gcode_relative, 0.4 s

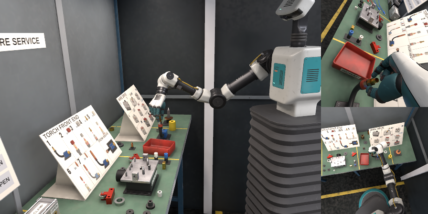R 581 -300 150, 0 -1 -100, 60 80 -1, 11, tips 15 29 125, 15 65 126, 6 44 74, -10 40 66, -21 39 59. Base. Camera 776 1044 600, -14 -95 -27, -99 16 -4

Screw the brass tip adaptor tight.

G91 G1 X-0.1 Y0.2 Z0.5 A0.0 B-0.3 C8.7 S11.0
